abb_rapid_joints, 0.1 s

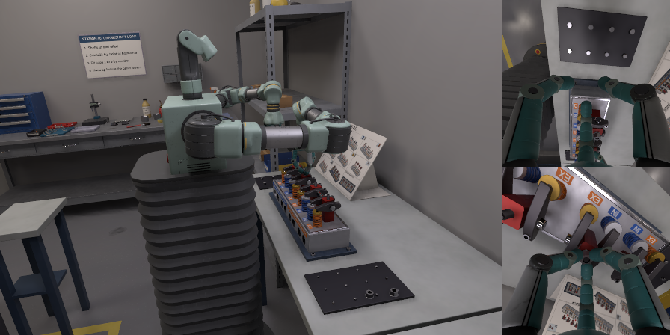R joints 85 5 -84 99 -135 119 141, 424 60 181, 0 0 -100, -3 100 0, 11, tips 0 -14 146, 12 7 145, -11 7 145. L joints 91 72 -82 124 -126 120 47, 377 358 222, 0 0 -100, 82 57 0, 38, tips 0 27 147, 24 -14 147, -23 -13 147. Torso joints 453. Base. Camera 34 -1056 625, 15 93 -34, 98 -18 -6
T_ROB_R: MoveAbsJ [84.9,5.1,-83.6,99.1,-134.9,119.4,141.4], vmax, fine, tool0;
T_ROB_R: g_MoveTo 11.1;
T_ROB_R: Set_thumb [0.0,-13.7,145.6];
T_ROB_R: Set_index [11.9,6.7,145.5];
T_ROB_R: Set_middle [-11.1,7.4,145.5];
T_ROB_L: MoveAbsJ [90.9,72.3,-82.2,124.2,-125.8,119.6,46.5], vmax, fine, tool0;
T_ROB_L: g_MoveTo 38.4;
T_ROB_L: Set_thumb [0.0,27.2,146.7];
T_ROB_L: Set_index [23.8,-13.5,146.8];
T_ROB_L: Set_middle [-23.4,-13.3,146.7];
Set_torso [452.8];
Set_base [0.0,0.0,0.0];

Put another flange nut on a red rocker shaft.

T_ROB_R: MoveAbsJ [82.2,4.8,-80.2,99.1,-140.3,124.9,164.7], vmax, fine, tool0;
T_ROB_R: g_MoveTo 0.0;
T_ROB_R: Set_thumb [0.0,-6.7,142.6];
T_ROB_R: Set_index [1.9,2.1,140.5];
T_ROB_R: Set_middle [-1.6,1.4,140.0];
T_ROB_L: Set_index [24.1,-13.6,146.9];
T_ROB_L: Set_middle [-23.1,-12.8,146.2];
Set_base [0.0,-0.1,0.0];
